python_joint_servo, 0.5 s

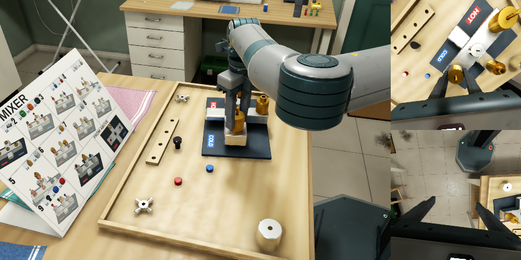R joints 86 43 -58 123 -76 116 -97, 475 -214 265, 0 0 -100, 0 100 0, 128. L joints 98 58 -104 118 91 -82 -142, 521 314 102, 0 0 -100, -37 -93 0, 45. Torso joints 745. Base. Camera 300 1063 687, 33 -71 -63, -91 -42 0
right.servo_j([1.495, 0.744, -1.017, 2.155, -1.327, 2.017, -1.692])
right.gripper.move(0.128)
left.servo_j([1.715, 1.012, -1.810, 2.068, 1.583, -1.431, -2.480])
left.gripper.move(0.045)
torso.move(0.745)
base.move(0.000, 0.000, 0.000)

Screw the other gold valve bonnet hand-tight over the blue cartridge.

right.servo_j([1.498, 0.744, -1.016, 2.156, -1.323, 2.018, -1.689])
left.servo_j([1.709, 1.011, -1.804, 2.069, 1.577, -1.433, -1.410])
left.gripper.move(0.057)
torso.move(0.744)
